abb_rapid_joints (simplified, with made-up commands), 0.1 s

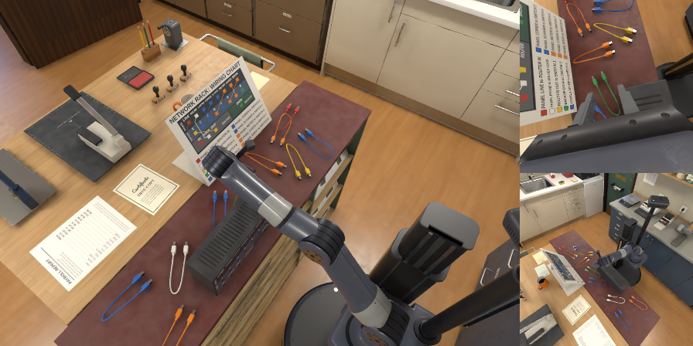R joints 89 49 18 -34 108 -104, -49 -583 1068, -53 -3 -85, -5 100 0, 42. Torso joints 338. Base. Camera 473 -171 2005, -48 -32 -82, -57 82 0
MoveAbsJ [89.1,48.8,18.3,-33.8,108.2,-103.8], v10, fine, tool0;
g_MoveTo 42.4;
Set_torso [338.0];
Set_base [0.0,0.0,0.0];

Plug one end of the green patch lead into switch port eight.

MoveAbsJ [89.7,55.3,11.3,-40.5,105.8,-107.4], v300, fine, tool0;
g_MoveTo 33.4;
Set_base [0.1,0.0,0.0];
